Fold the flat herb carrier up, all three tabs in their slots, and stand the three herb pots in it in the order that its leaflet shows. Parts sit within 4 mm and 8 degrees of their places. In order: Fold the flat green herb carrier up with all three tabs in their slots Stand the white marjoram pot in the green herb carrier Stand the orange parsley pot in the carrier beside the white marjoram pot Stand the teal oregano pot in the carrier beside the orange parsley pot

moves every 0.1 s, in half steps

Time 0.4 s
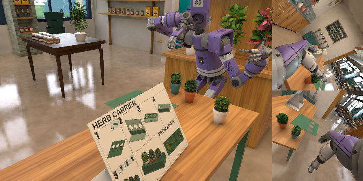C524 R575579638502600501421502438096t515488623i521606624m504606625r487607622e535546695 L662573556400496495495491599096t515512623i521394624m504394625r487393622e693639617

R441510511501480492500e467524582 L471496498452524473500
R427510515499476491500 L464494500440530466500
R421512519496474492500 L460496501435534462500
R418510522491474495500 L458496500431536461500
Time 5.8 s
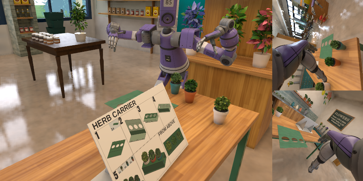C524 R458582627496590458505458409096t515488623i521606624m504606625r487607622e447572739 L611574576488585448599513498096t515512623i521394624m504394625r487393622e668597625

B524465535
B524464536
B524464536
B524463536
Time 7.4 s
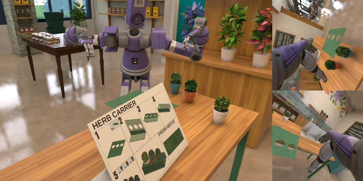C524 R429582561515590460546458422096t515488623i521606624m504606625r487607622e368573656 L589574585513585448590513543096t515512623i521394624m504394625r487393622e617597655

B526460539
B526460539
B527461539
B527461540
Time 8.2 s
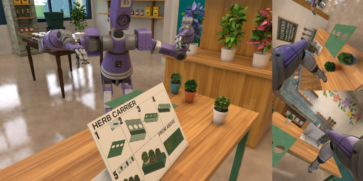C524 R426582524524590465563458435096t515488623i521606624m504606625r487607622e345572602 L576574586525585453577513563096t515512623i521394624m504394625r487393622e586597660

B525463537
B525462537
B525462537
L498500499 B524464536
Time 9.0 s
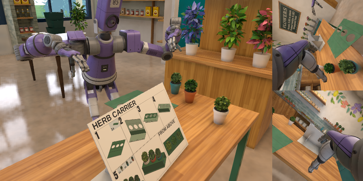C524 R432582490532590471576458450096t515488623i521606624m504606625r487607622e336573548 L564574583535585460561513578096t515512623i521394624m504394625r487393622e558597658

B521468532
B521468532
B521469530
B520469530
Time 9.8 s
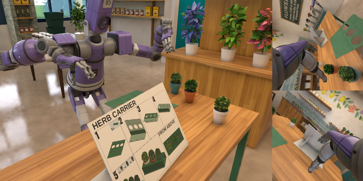C524 R443582463536590478584458466096t515488623i521606624m504606625r487607622e337572502 L555574580542585467545513588096t515512623i521394624m504394625r487393622e535597652

B517475525
B516475525
B515476523
B514478521
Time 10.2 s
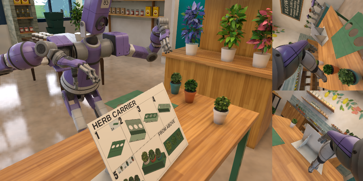C524 R448582453538590481586458472096t515488623i521606624m504606625r487607622e340573484 L552574577544585470538513592096t515512623i521394624m504394625r487393622e526597648

B514479521
B513479521
B513480519
B512482517
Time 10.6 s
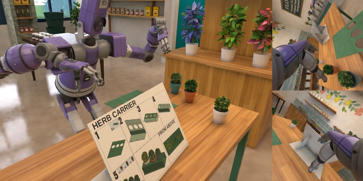C524 R454582445539590483588458477096t515488623i521606624m504606625r487607622e344573469 L549574575546585473532513594096t515512623i521394624m504394625r487393622e519597644

B510484516
B509485515
B509486514
B508487513
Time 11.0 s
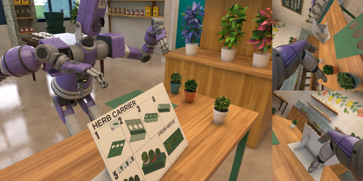C524 R458582439540590485589458482096t515488623i521606624m504606625r487607622e347572458 L547574574547585475528513595096t515512623i521394624m504394625r487393622e514597641

B507488511
B507490510
B506491509
B505493507
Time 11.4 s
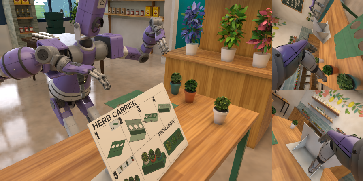C524 R461582435540590486589458484096t515488623i521606624m504606625r487607622e349572450 L546574573548585477525513596096t515512623i521394624m504394625r487393622e510597639

B504494506
B503495505
B502496503
B501498502
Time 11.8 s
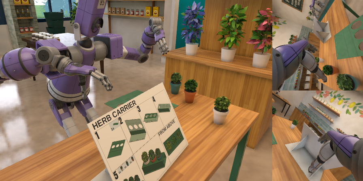C524 R463582433541590487590458486096t515488623i521606624m504606625r487607622e351572447 L545574572548585477523513596096t515512623i521394624m504394625r487393622e509597638

hold
hold
hold
hold
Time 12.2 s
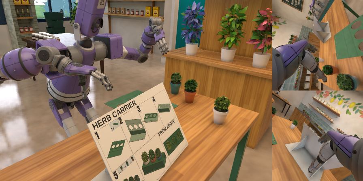C524 R463582434541590487590458486096t515488623i521606624m504606625r487607622e351572446 L545574572548585477523513596096t515512623i521394624m504394625r487393622e509597638

Lt515502499i501489495m500488498r499489496
Lt521502499i502491496m500481494r498482492
Lt519501498i502492496m500481493r498482491
Lt517500497i501492496m500484493r498485492
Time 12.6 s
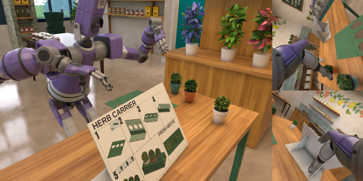C524 R463582434541590487590458486096t515488623i521606624m504606625r487607622e351572446 L545574572548585477523513596096t536514621i523388622m504374619r486375613e509597638

Lt517500496i501492496m500490496r499492495
Li501492496m500493498
Lt513500497i501492495m500494498
Lt514499495i501492494m500494497
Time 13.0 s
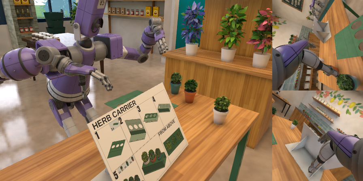C524 R463582433541590487590458486096t515488623i521606624m504606625r487607622e351572446 L545574572548585477523513596096t554514617i524378616m504364616r485369610e509597638

Lt516498495i500492495
Lt516498493i500493495
Lt514498493i500494496
Lt516497491
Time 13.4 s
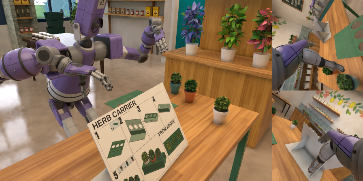C524 R463582433541590487590458486096t515488623i521606624m504606625r487607622e351572446 L545574572548585477523513596096t574511609i524370611m504361614r485369610e509597638

R499502502502500501500t500502501i500498501m500497500r500497500 L500502500t515497490
R493510508511506506500t500508501i500492501m500492500r500492500 L495512496501502503500t514496490
R484520516521514512500t500511501i500489501m500488500r500488500 L490524492502504505500t514496489
R474534527535520516500t500512500i500487500m500488500r500488500 L486538486503506510500t511496490
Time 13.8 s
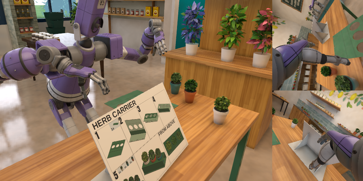C524 R460586436535594495590465475084t515497624i521596626m504596625r488597622e351572447 L543578571545586477525512596096t592506595i524371611m504361614r485369610e508598638

R464550536549528524500t500512500i500489500m500488500r500488500 L479552482506508513500t511496490
R458560542558534529500t500512500i500488500m500488500r500488500 L476562479507508515500t511495488
R456566546563536531500t500514500i500488500m500488500r500488500 L474568478507510517500t510495489
R456568548565536533500t500513500i500488500m500488500r500488500 L474568478507510517500t510494486
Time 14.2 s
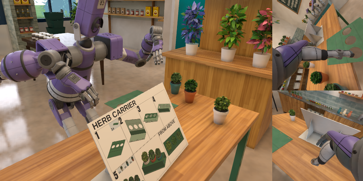C524 R450599447518593531583503445053t515513624i521580625m504582625r488582622e348572448 L538592567533592479530511595096t606500581i524371611m504361614r485369610e506604637

R455570550565536533500t500511500i500490500m500489500r500489500 L474570478507510517500t510493486
R457574551565536533500t500502500i500495500m500495500r500495500 L474572476507510517500t509493486
R461574550562536530500t500502500i500497500m500496500r500496500 L474568478505510515500t507494487
R462578554562536530500t500499500m500499500 L474570478505510515500t507493485
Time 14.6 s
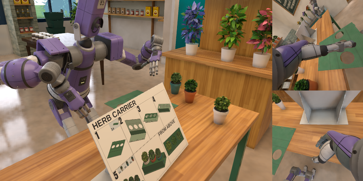C524 R441615460511572569560550438039t515519624i521573625m504573625r488573622e345572450 L531608562520596482536510593096t616492564i524371611m504361614r485369610e502611636

R462578554562534530500t501511498i500493499m500496499 L474568478507510515500
R463580557561536532500t500501500i500499500m500499500 L474572478507510517500
R467580558561536532500t500508499i500496499m500497499 L476572477505510515500
R469578559558534529500t499497501i500503501m500501501 L476570479505510515500
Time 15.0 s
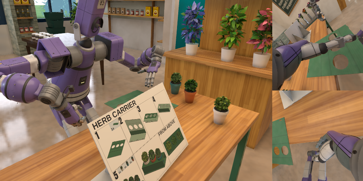C524 R433631474520536591528587459030t515525624i521569625m504571625r488572622e343573452 L525624557507599486542510590096t620488555i524371611m504361614r485369610e499615636

R468580561558534529500i500502500m500501500 L476568479505510515500
R469574557554530527500 L479562482505508515500
R473568552549528524500 L483554483504506512500
R480552540536522519500 L486538486504504508500
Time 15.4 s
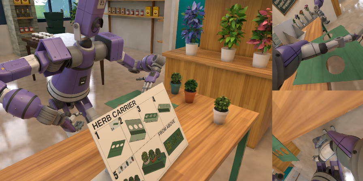C524 R428646486538505593504600493035t515522624i521572625m504572625r488572622e344577451 L520637553497599490546511588096t620488554i524371611m504361614r485369610e498618634

R487532525521512512500 L490524492502504505500
R493516514511506506500 L495514496
hold
hold
hold
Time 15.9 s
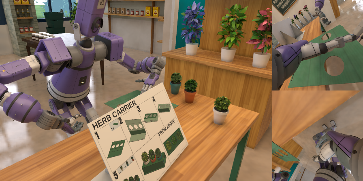C524 R427648489541500591500600500035t515522624i521572625m504572625r488572622e345579451 L519640552495599491547511588096t620488554i524371611m504361614r485369610e498618634

L500510500
L496520499
L495532496
L493536495
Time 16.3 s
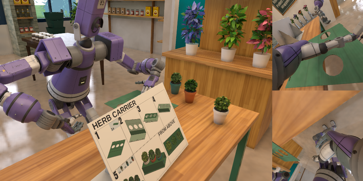C524 R427648489541500591500600500035t515522624i521572625m504572625r488572622e345579451 L519644552495599490547511588096t620488554i524371611m504361614r485369610e496620634

L494536498
L498530499
L500526500
L499518497
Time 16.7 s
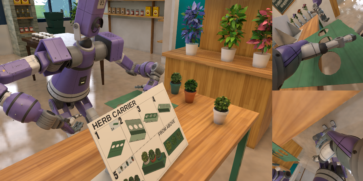C524 R427648489541500591500600500035t515522624i521572625m504572625r488572622e345579451 L518651551495599490547511588096t620488554i524371611m504360613r485369610e494622633

L491512488i501497497m501501501
L483508477i501494494m501503503
L472506460i502494494m501505505
L462506446i502494494m501508507r499500501
